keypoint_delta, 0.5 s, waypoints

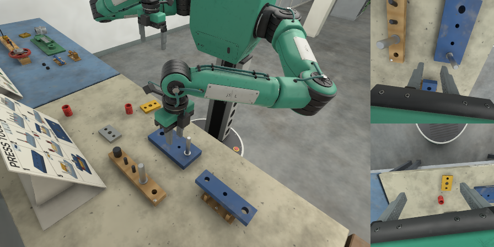R -118 363 860, 0 100 0, 79 0 -61, 110. L -7 470 422, 0 100 1, 69 -1 72, 34. Camera 631, 4 70 72, 100 -6 0

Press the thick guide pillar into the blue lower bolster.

R500500500500500500500500500 L417506436499500498499500498
